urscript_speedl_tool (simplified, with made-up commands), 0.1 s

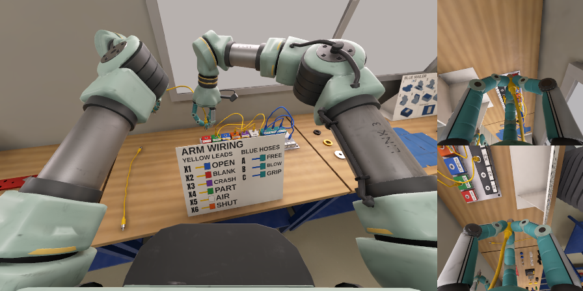R -50 344 447, -11 99 -3, -48 -8 -87, 7, tips 0 -14 144, 9 5 143, -10 5 143. L -287 344 554, 11 98 17, -52 -9 85, 7, tips 0 13 143, 9 -5 143, -10 -5 142. Base. Head 0 46. Camera 643, 0 72 69, 100 0 0

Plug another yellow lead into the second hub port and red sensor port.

right: speedl(in_tool([0.000, 0.000, 0.000, 0.00, 0.00, 0.00]), a=5)
right: rq_move(214)
right: set_thumb([0.000, 0.000, 0.000])
right: set_index([0.000, 0.000, 0.000])
right: set_middle([0.000, 0.000, 0.000])
left: speedl(in_tool([0.000, 0.000, 0.000, 0.00, 0.00, 0.00]), a=5)
left: rq_move(222)
left: set_thumb([0.000, 0.000, 0.000])
left: set_index([0.000, 0.000, 0.000])
left: set_middle([0.000, 0.000, 0.000])
set_base([0.085, -0.244, 0.18])
set_head([0.00, 0.00])
